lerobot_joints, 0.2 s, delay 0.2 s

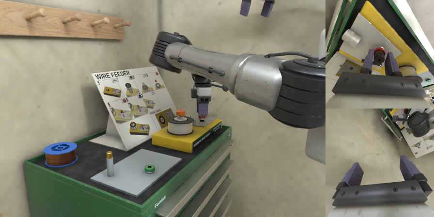R joints 135 20 -99 72 -68 97 -129, 554 -99 484, 34 -1 -94, 0 100 -1, 94. L joints 102 20 -111 78 106 -76 122, 606 94 95, -1 0 -100, -93 37 0, 31. Torso joints 374. Base. Camera -273 628 351, 90 -36 -23, -38 -93 -1
{"right_j1.pos": 134.7, "right_j2.pos": 19.7, "right_j3.pos": -99.3, "right_j4.pos": 71.7, "right_j5.pos": -67.9, "right_j6.pos": 97.0, "right_j7.pos": -128.9, "right_grip.pos": 100, "left_j1.pos": 102.4, "left_j2.pos": 19.8, "left_j3.pos": -111.5, "left_j4.pos": 78.0, "left_j5.pos": 105.8, "left_j6.pos": -76.1, "left_j7.pos": 122.2, "left_grip.pos": 33, "t1.pos": 373.8, "forward.pos": 0.0, "left.pos": 0.0, "turn_left.pos": 0.0}

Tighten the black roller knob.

{"right_j1.pos": 134.7, "right_j2.pos": 19.7, "right_j3.pos": -99.3, "right_j4.pos": 71.7, "right_j5.pos": -67.9, "right_j6.pos": 97.0, "right_j7.pos": -128.9, "right_grip.pos": 100, "left_j1.pos": 104.4, "left_j2.pos": 19.0, "left_j3.pos": -114.9, "left_j4.pos": 78.1, "left_j5.pos": 108.4, "left_j6.pos": -73.8, "left_j7.pos": 165.0, "left_grip.pos": 33, "t1.pos": 373.9, "forward.pos": 0.1, "left.pos": 0.0, "turn_left.pos": 0.0}
